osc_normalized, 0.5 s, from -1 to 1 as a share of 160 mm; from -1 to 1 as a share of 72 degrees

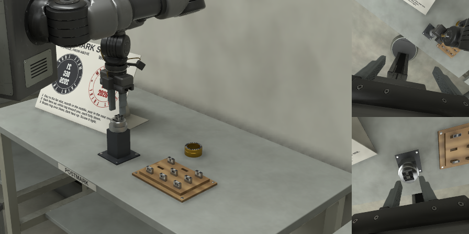R 398 -207 170, 0 0 -100, -39 -92 0, 40. L 313 -49 510, 0 0 -100, 0 -100 0, 110. Camera -1116 -1026 890, 85 35 -40, 38 -92 1

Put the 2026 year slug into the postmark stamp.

[-0.198, -0.382, -0.011, 0.000, 0.000, 0.000, 0.27, 0.000, 0.000, 0.000, 0.000, 0.000, 0.000, -1.00]
